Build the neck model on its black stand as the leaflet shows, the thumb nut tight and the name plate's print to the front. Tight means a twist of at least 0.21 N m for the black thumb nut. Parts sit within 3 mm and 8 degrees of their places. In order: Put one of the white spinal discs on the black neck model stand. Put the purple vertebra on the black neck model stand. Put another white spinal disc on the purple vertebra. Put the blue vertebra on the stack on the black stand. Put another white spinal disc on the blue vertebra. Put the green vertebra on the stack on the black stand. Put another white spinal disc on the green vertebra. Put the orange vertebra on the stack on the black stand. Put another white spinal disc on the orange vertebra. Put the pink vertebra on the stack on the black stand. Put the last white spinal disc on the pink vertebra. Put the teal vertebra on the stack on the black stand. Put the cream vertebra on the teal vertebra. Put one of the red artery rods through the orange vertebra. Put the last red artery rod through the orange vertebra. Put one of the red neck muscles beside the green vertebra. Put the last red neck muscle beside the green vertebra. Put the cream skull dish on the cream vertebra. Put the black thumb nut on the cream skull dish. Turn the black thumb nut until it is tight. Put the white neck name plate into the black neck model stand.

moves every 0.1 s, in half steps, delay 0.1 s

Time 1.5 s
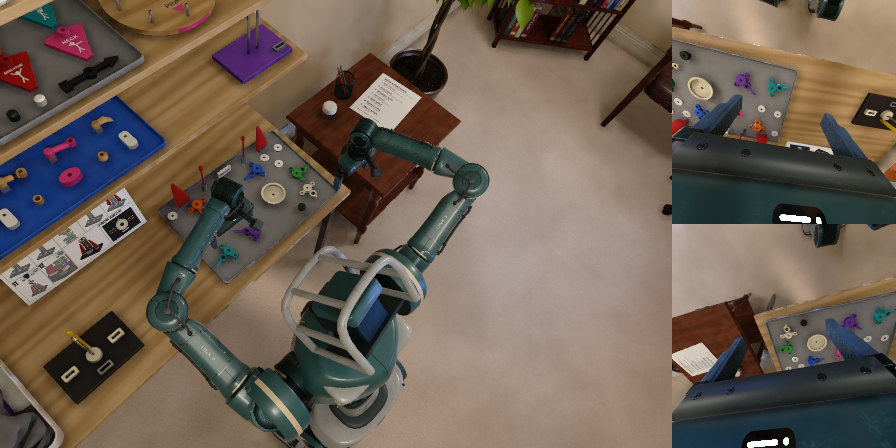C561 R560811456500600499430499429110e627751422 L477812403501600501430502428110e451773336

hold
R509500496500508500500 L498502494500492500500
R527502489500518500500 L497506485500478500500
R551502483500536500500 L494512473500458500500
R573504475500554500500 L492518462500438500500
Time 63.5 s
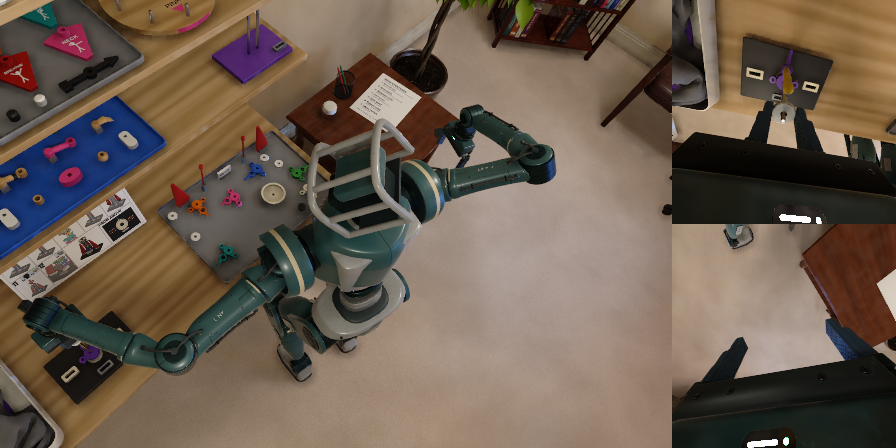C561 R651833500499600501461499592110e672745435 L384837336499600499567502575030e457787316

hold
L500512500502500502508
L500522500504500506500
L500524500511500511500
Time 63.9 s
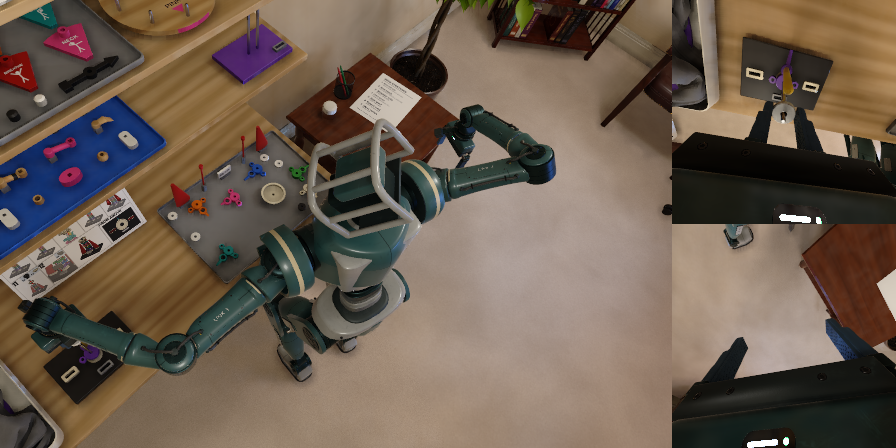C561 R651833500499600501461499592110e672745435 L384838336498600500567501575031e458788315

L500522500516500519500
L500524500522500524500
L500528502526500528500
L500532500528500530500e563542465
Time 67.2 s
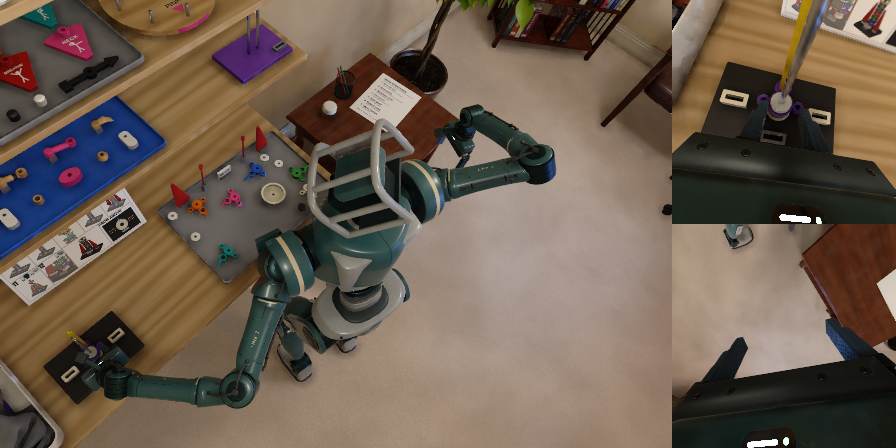C561 R651833500499600501461499592110e672745435 L393865334447572544565502576043e495813301

L592474569489498487500
L587484585491496487497e508396479
L580496596491492489500e485404491
L573508605495490490497e478452500
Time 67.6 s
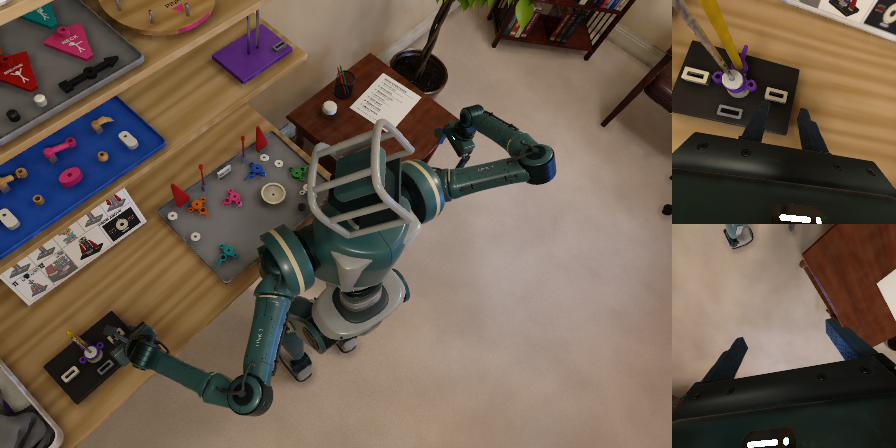C561 R651833500499600501461499592110e672745435 L411862351452580536563503578040e497790295

L567516611497486492500e478510504
L561518610498482494497e473546508
L559518610498482496500e461566517
L555518608500482496497e452578526
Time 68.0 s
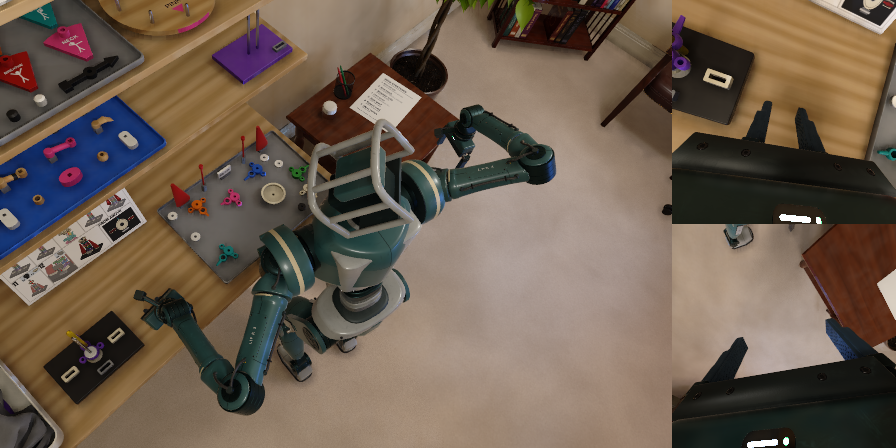C561 R651833500499600501461499592110e672745435 L425865374452583529554502584034e492797297

L550516600500484498500e441576537
L545514591498484498497e415548545
L536510571498488498500e376474552
L529506556500492498500e357418564
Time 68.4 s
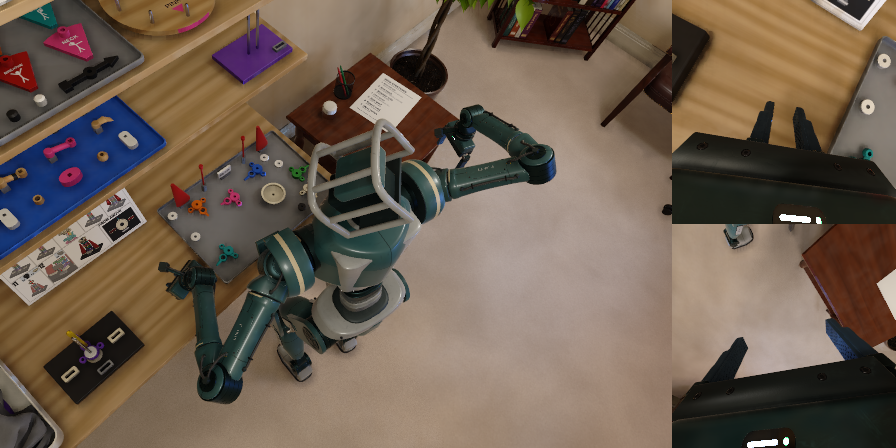C561 R651833500499600501461499592110e672745435 L434868394449583523544502590028e473805307

L528508546500494496500e372420578
L526508546500492496500e393444589
L524506546500492496497
L528506554500492498500
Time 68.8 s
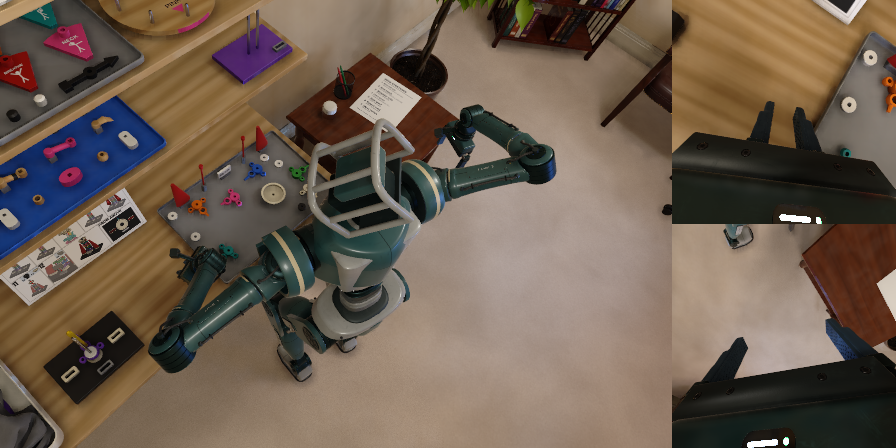C561 R651833500499600501461499592110e672745435 L440870403450584520540502592025e448791325

Re500502500 L538506569500492498500e414470649
Re500502500 L545508581500490496497e434496658
L554508596498490496500e457528660
L561506610500490496497e475538663
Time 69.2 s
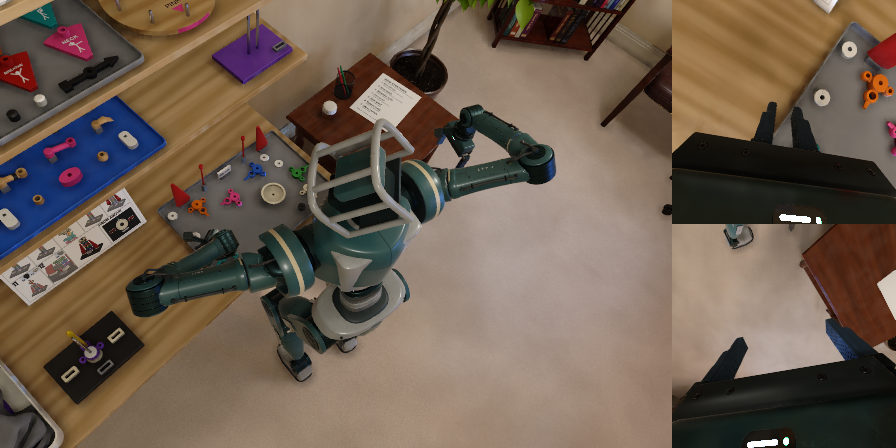C561 R651834500499600501461499592110e672745435 L447871417450585516534502594022e436788349

L565506615500490494500e495536661
L563502615500492494497e512524654
L565498617500494496500
L563494617500494496497
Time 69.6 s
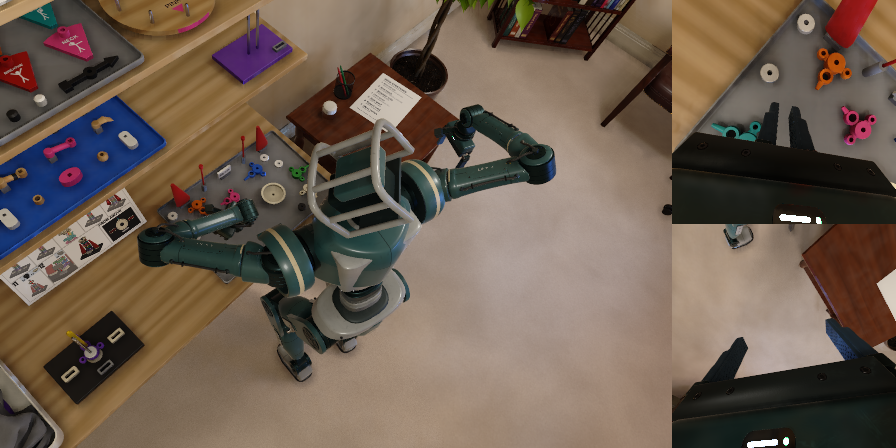C561 R651833500499600501461499592110e672745435 L462872445452587512527501596016e436796391

L563494615498494496500
L563494611500496496497
L563492613500498496500e560506602
L563490615500498494497e568504595
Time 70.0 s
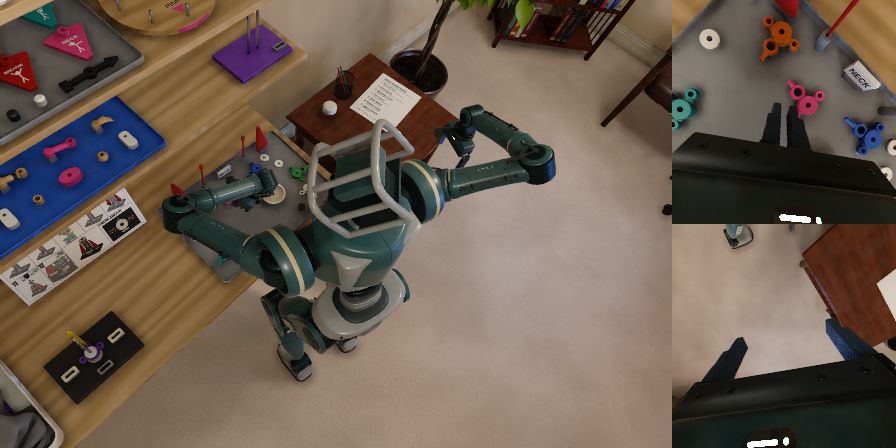C561 R651833500499600501461499592110e672745435 L474871466454588509523502597010e444799410

L561488616500498494500e573504586
L559492614502498496497e578508578
L557498612502498496500e586508573
L552506602500498496500
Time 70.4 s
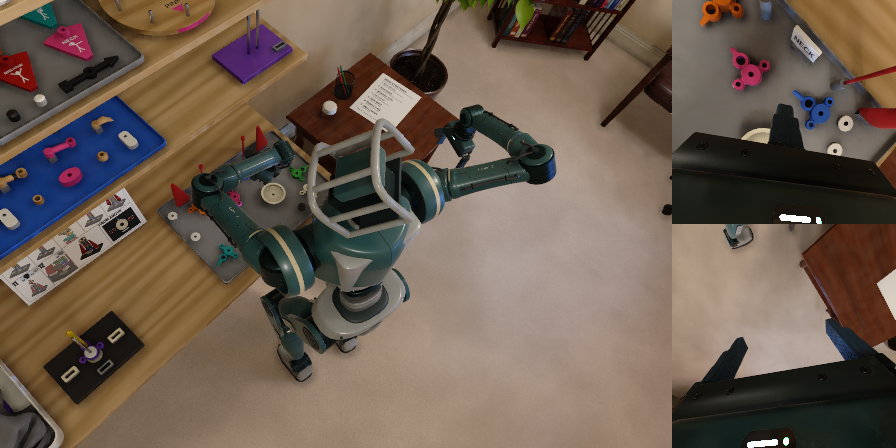C561 R651833500499600501461499592110e672745435 L489869494457590507521502598000e465800433

L538522573
L522532544502500500500
L506524520
L500510506
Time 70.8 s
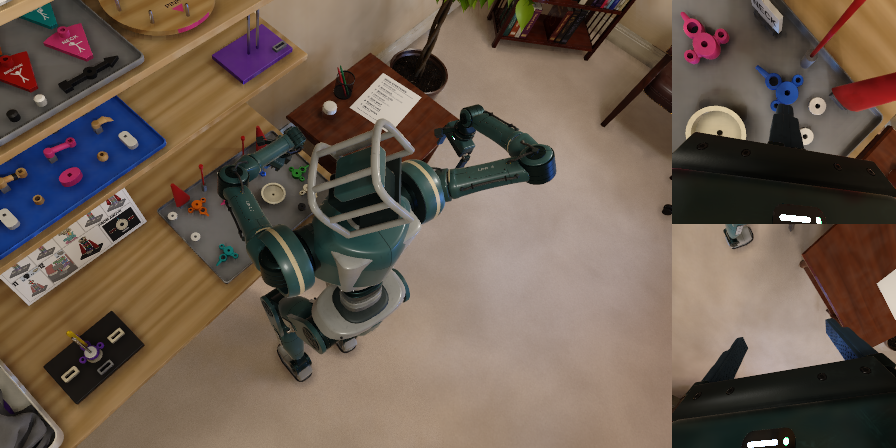C561 R651833500499600501461499592110e672745435 L495874504458591506520502598000e476803439

hold
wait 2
L498500500
hold
L498500500
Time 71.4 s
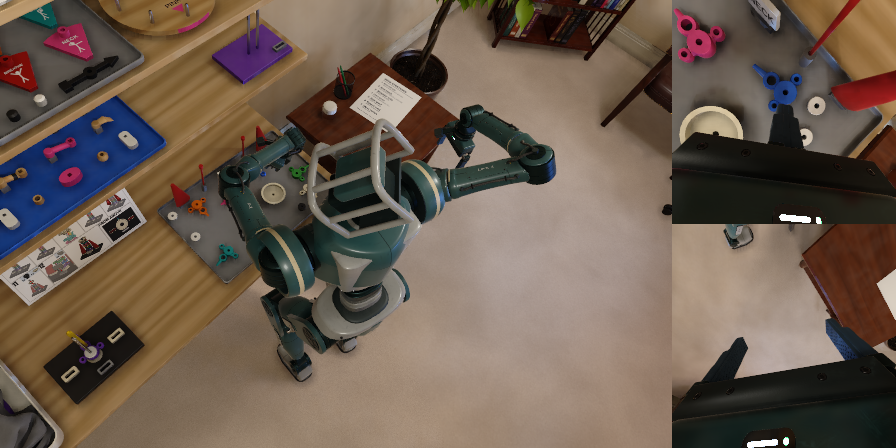C561 R651833500499600501461499592110e672745435 L495874505458591507520502598000e476804439

L498500500
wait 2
L478504504
L458510507
L454520508
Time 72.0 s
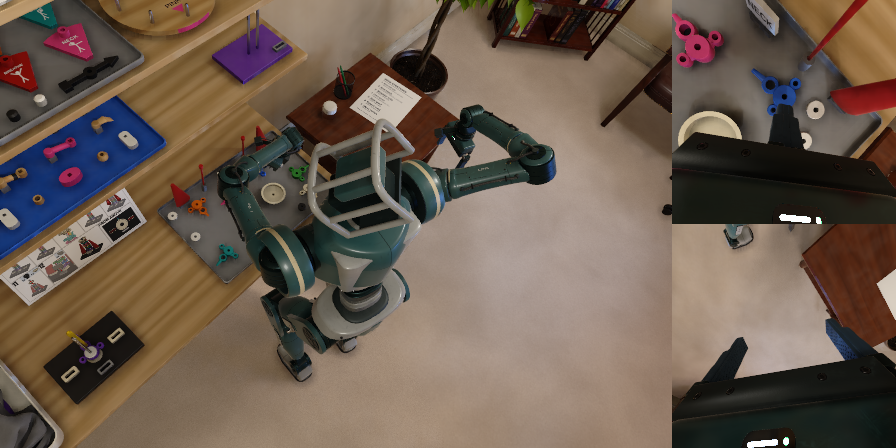C561 R651834500499600501461499592110e672745435 L492875505458591507520502598000e476804439

L466526507
L480524504
L494516502
L500508502
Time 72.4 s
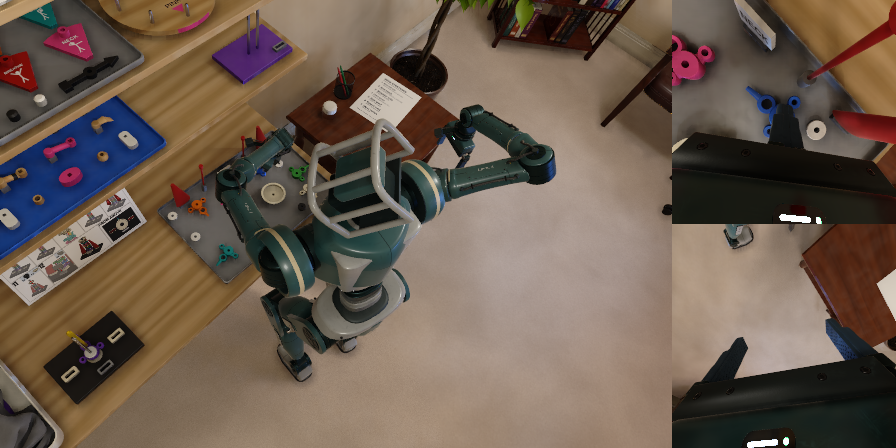C561 R651833500499600501461499592110e672745435 L486880506458591507520502598000e475806438

hold
hold
L508502499
L520502496
L530504494
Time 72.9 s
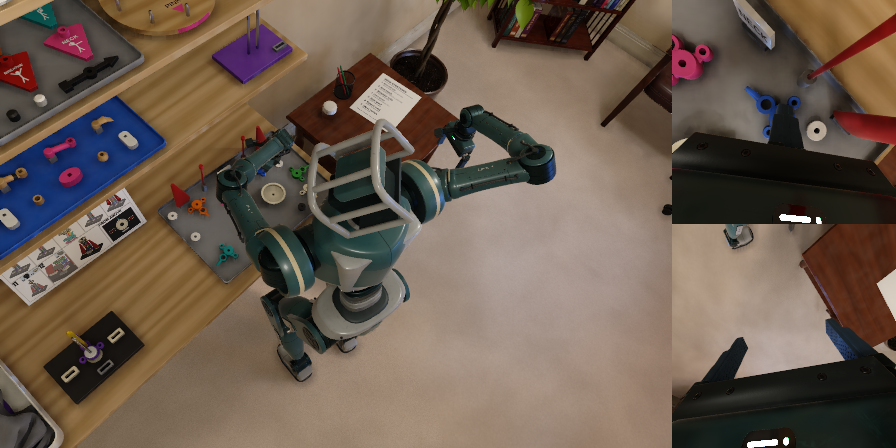C561 R651833500499600501461499592110e672745435 L487880506458591507520502598000e475807438

L533504491
L535504491
L533504491
L526504494
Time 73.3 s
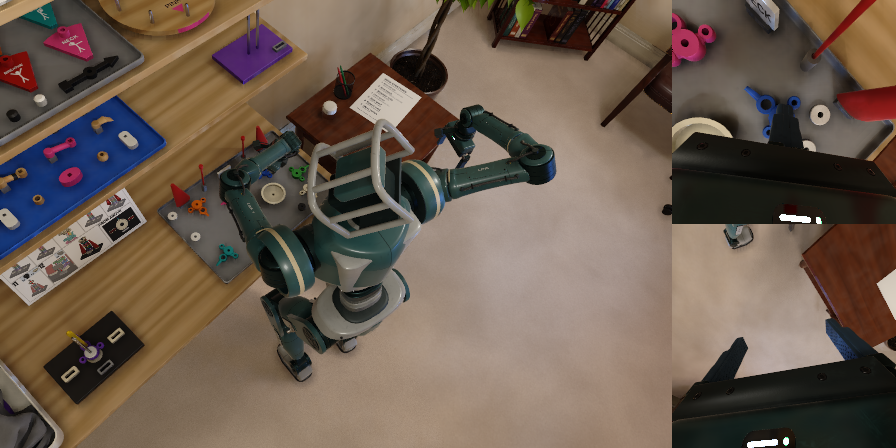C561 R651833500499600501461499592110e672745435 L493880505458590507520501598000e478807439

L514504497
hold
hold
hold
L500502498500498498514
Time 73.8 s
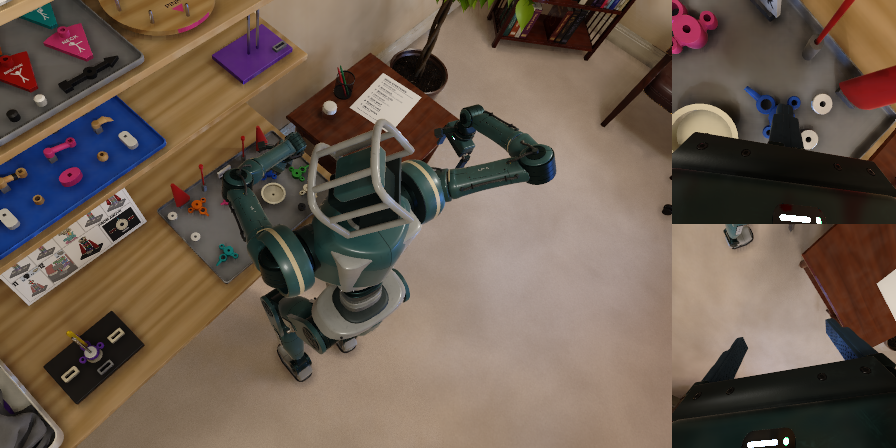C561 R651833500499600501461499592110e672745435 L496880504458590507520501598000e479807439

L500486498500496496506
L500468498500490494521
L502472498499470488500
L504488496498450480538
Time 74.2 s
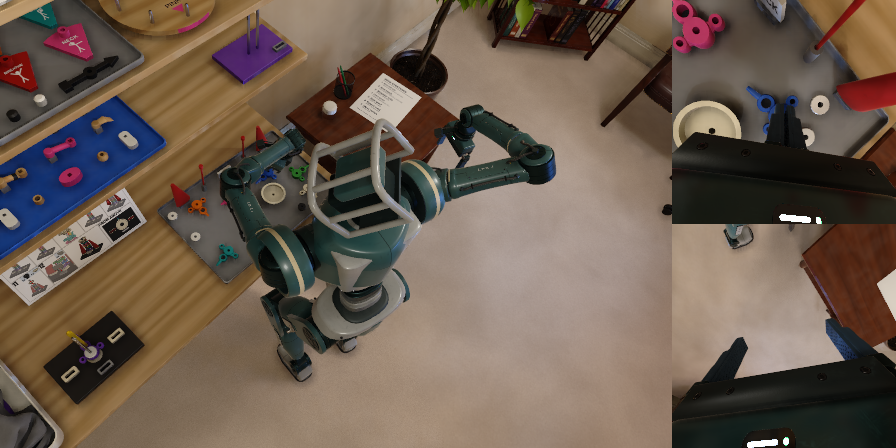C561 R651833500499600501461499592110e672745435 L496875504462592503510501600012e477806439

L506500496500438476500
L506502496504436474539
L508502497508436473500
L504500500510434475539
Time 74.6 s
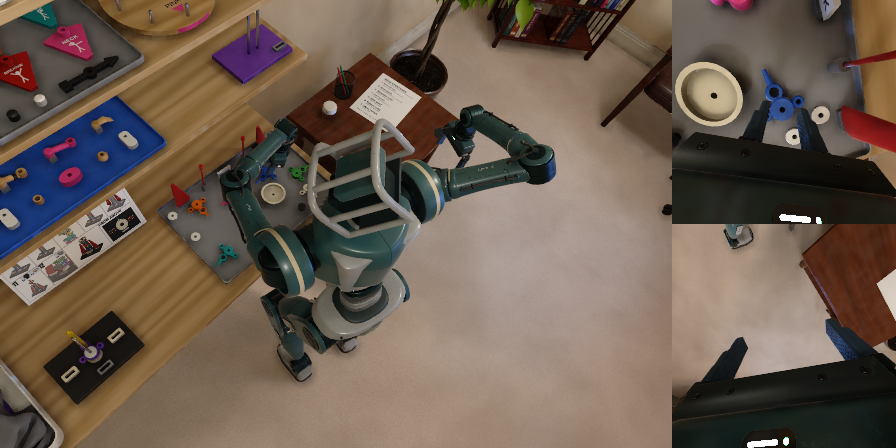C561 R651833500499600501461499592110e672745435 L496876503482598492464501593048e477808438

L504502502512436477500
L504502502513440481529
L502500502513454485500
L502500502509468489500
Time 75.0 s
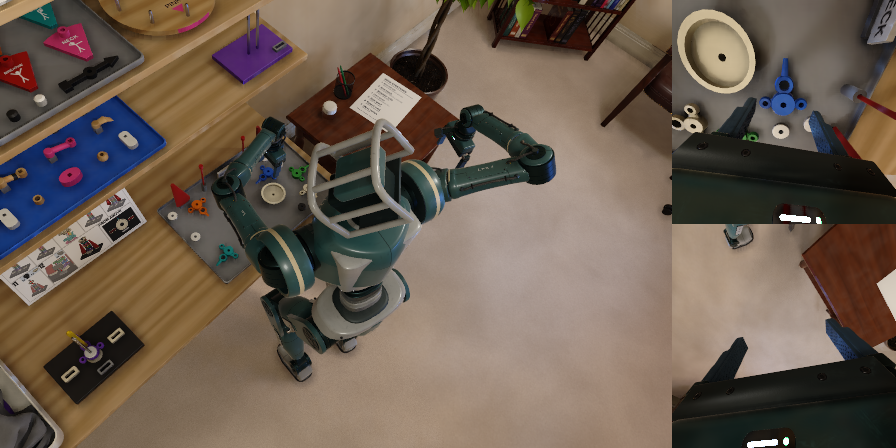C561 R651833500499600501461499592110e672745435 L497876502499600497429501570084e472812434

L502500502506484496500
hold
L500500500500500500500
hold
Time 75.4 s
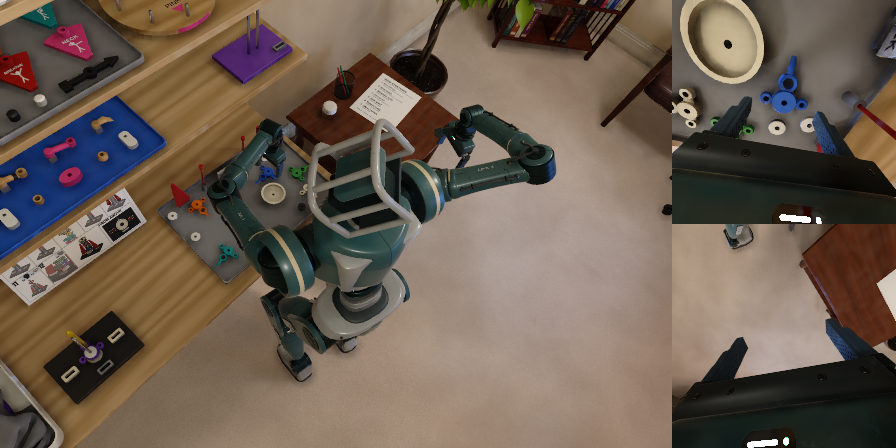C561 R651833500499600501461499592110e672745435 L497876502501600500424501565086e470812433

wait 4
L502500500
hold
hold
hold
L500518498500496500500
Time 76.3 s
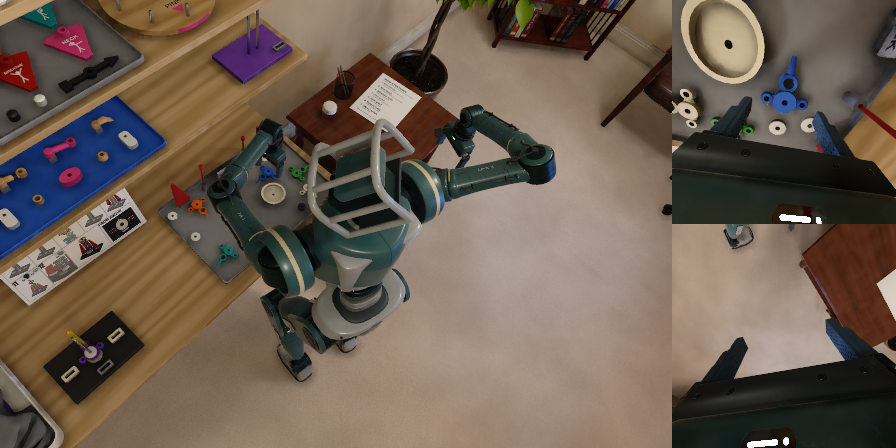C561 R651833500499600501461499592110e672745435 L497876502501600499424502565086e471812433

L498536498500494500500
L498542498500496500500
L500536500500498500500
L500522500
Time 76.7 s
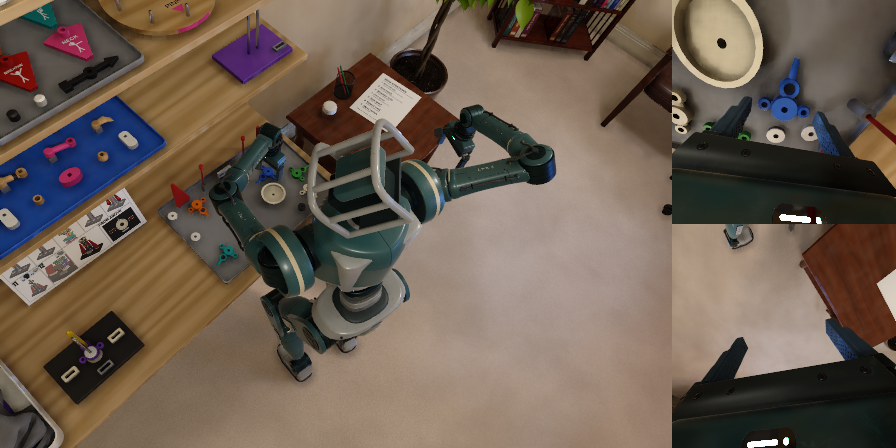C561 R651833500499600501461499592110e672745435 L497883502501600499422502562086e473816433

hold
hold
hold
L500500500500500500460
L500500500500500500460
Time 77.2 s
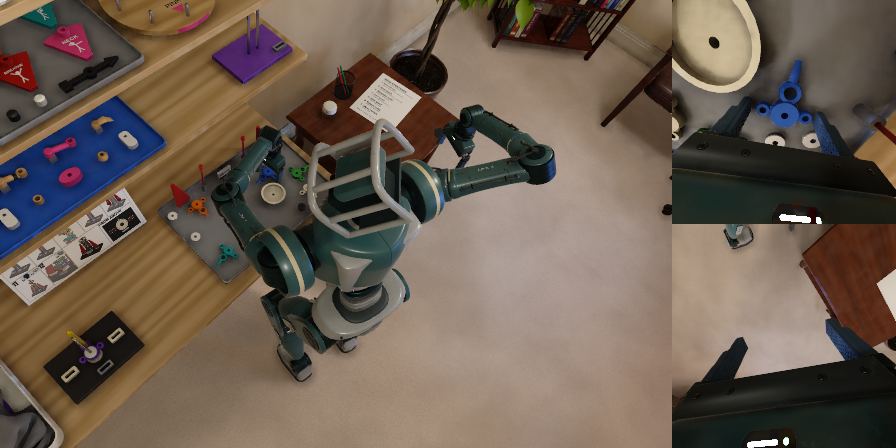C561 R651833500499600501461499592110e672745435 L497884502501600499422502562086e473816433

L500500500500500500460
L500500500500500500460
L500500500500500500490
L500500500500500500490
L500486500500500500490
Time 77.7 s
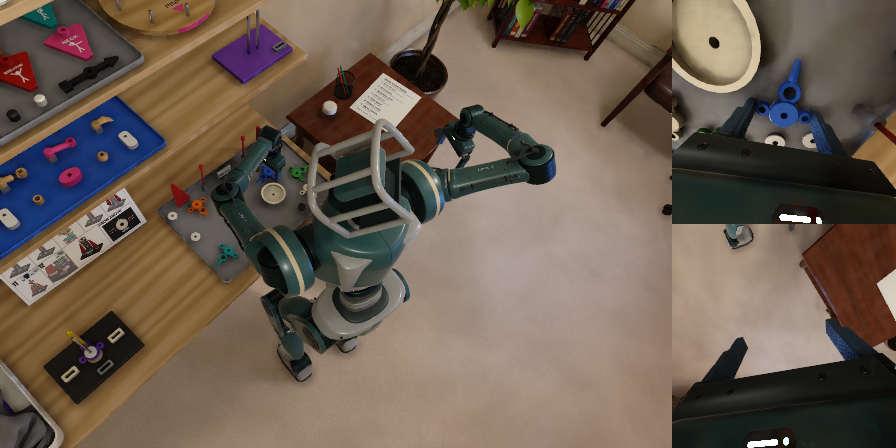C561 R651833500499600501461499592110e672745435 L497885502501600499422502562074e473816433

L498464498
L486442481500506500500
L468430454500514500500
L450434428500522500500
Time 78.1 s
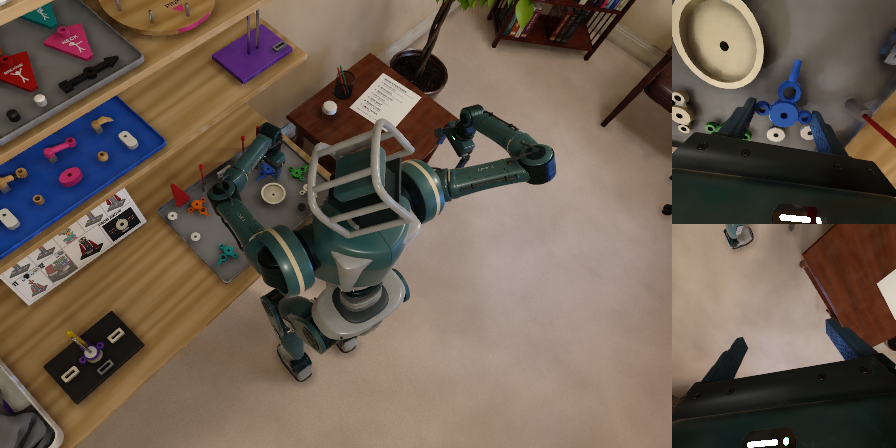C561 R651834500499600501461499592110e672745435 L496878501501600499423501564074e469813431

L434450407498530500500
L428464397498534498500
L427468393498534498500
L427468393498532500500
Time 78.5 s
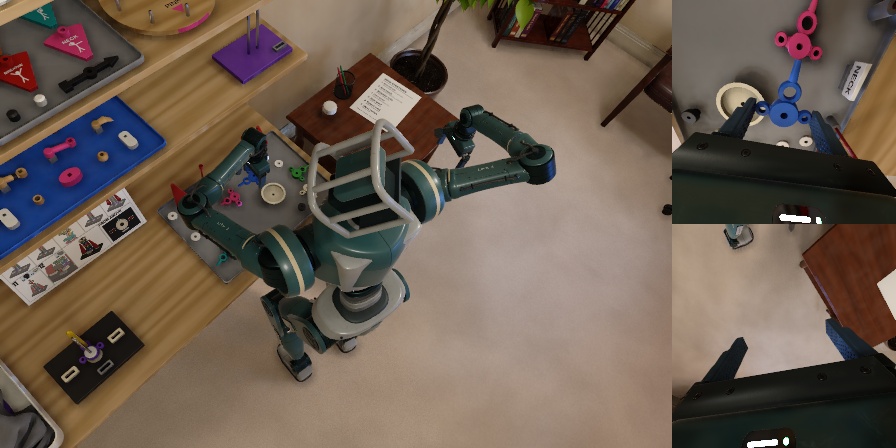C561 R651833500499600501461499592110e672745435 L481865480501600500439501580074e446808410

L427468393498532500500
L429468395498534500500
L427466393498534500500
L428466395498534500500
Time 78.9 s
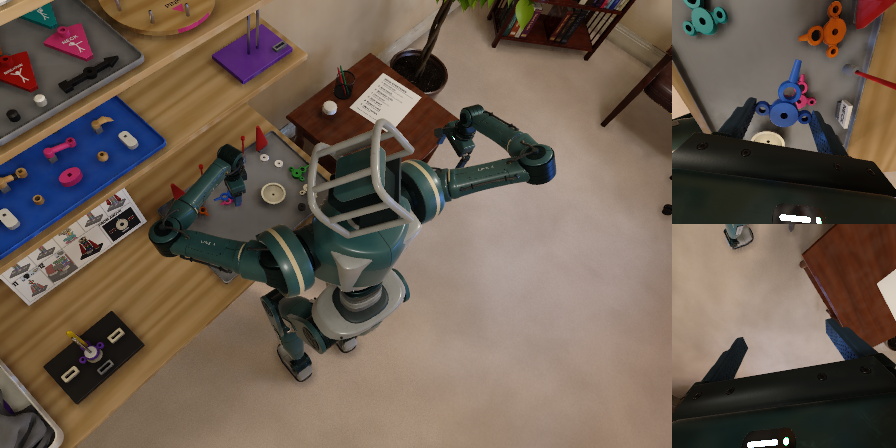C561 R651833500499600501461499592110e672745435 L466858458501600499460501592074e436802385

L425468396498534500500
L428470395498534500500
L427468393500534500500
L429466395500532500500
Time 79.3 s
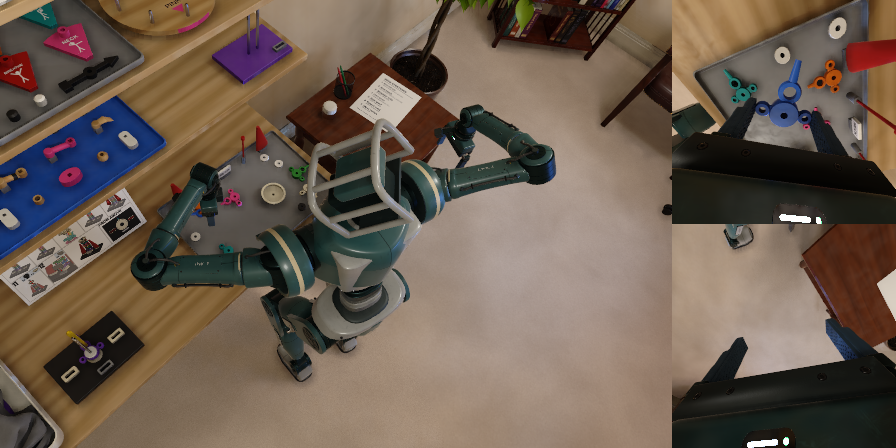C561 R651833500499600501461499592110e672745435 L451851436500600499484501599074e434794359

L430466397498532500500
L430466397498532500500
L430466395498534500500
L429468395500534500500
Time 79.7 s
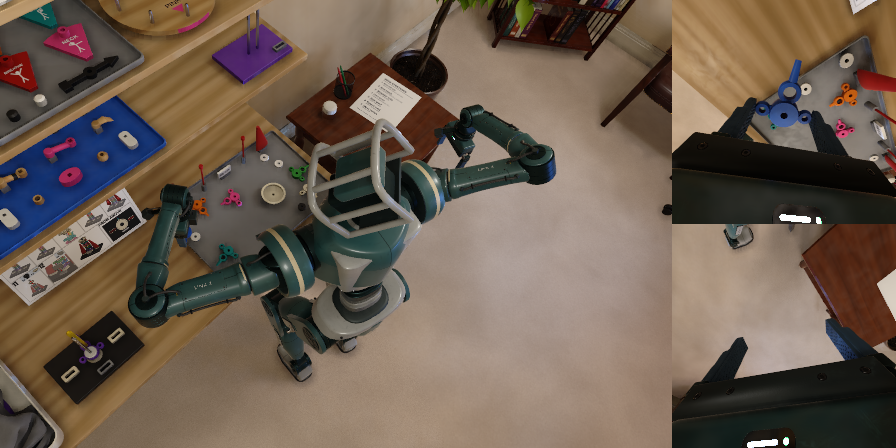C561 R651833500499600501461499592110e672745435 L436844414500600499508501600074e442786335

L428468397500534500500
L426468396498532500500e549480432
L428468397498532500500e546490444
L430466399500534500500
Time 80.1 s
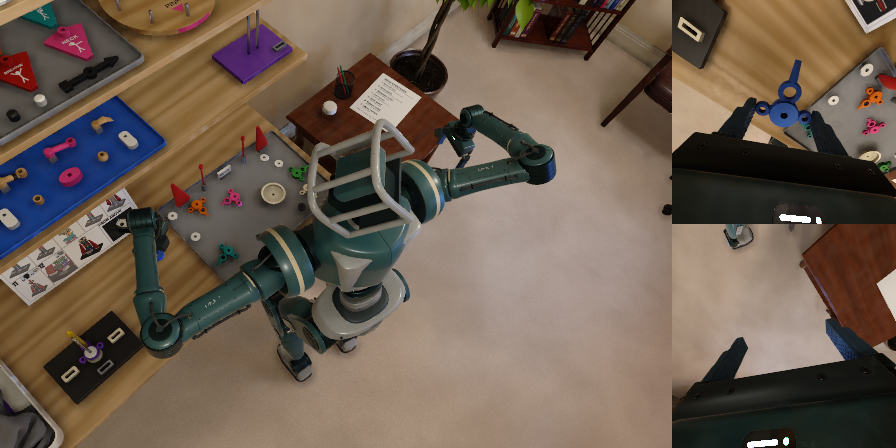C561 R651833500499600501461499592110e672745435 L421837392500600499532501595074e452781320

L430466397500534500500
L430470397498532500500
L428474397498530502500
L426480396498526502500e509500491
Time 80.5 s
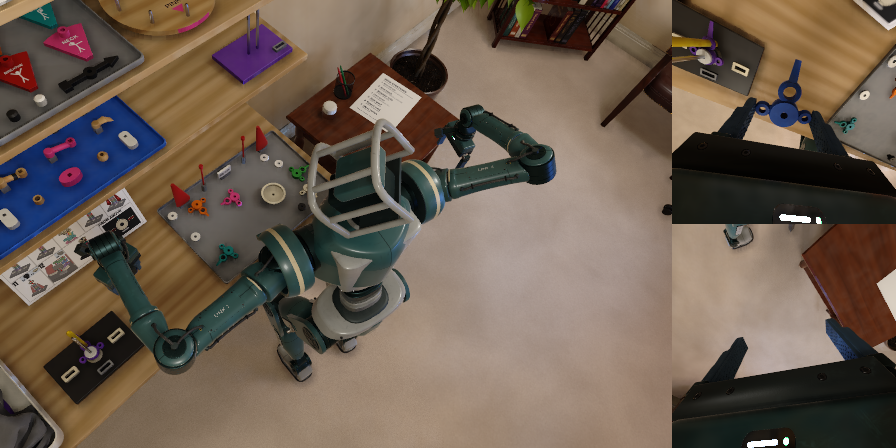C561 R651833500499600501461499592110e672745435 L406830370500600499553501585074e459779314

L423486394500522500500e502506498
L424494398500516500500
L422504400498512502500
L431508413
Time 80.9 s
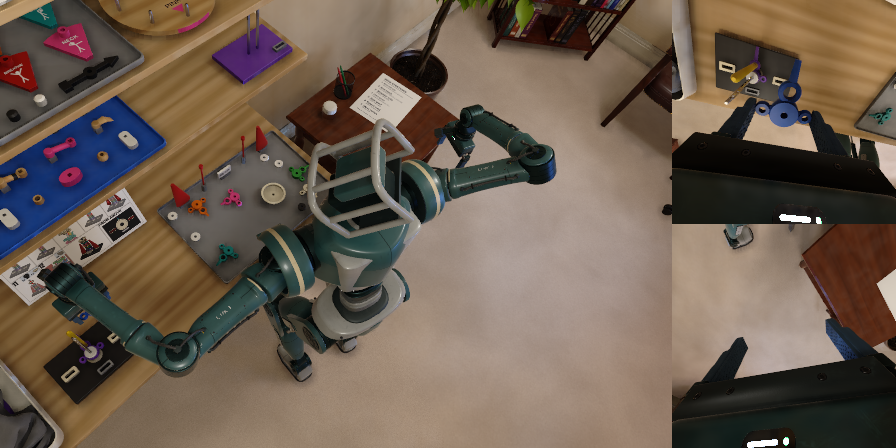C561 R651833500499600501461499592110e672745435 L393828351500600500564500577074e458779314

L449510436
L469508462
L487504485
hold
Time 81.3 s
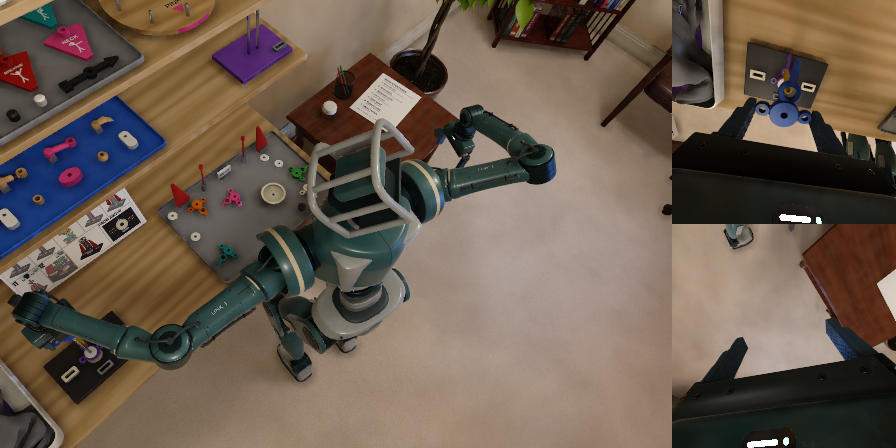C561 R651833500499600501461499592110e672745435 L381829336499600499566501575074e454780318

hold
hold
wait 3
L504500500
L508500499
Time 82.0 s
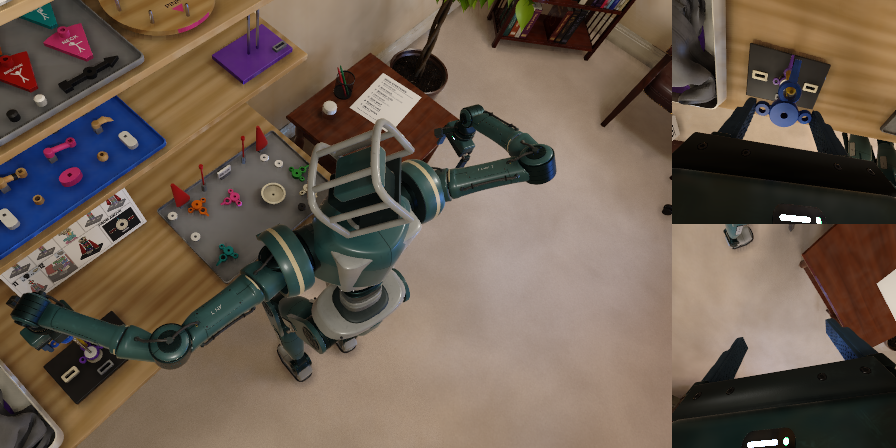C561 R651833500499600501461499592110e672745435 L381829336499600499566502575074e454780318

L512502497
L512502497
L512500497500502500500
L510500497
